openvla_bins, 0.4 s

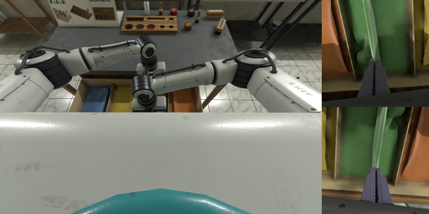R -30 47 558, 10 41 91, 100 -4 -9, 3. L -31 -117 631, 9 41 91, -100 3 9, 2. Base. Head 0 66. Camera 1257, 0 -41 -91

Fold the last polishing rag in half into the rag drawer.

111 134 142 127 135 125 9 111 134 142 128 135 125 4 128 128 128 128 128
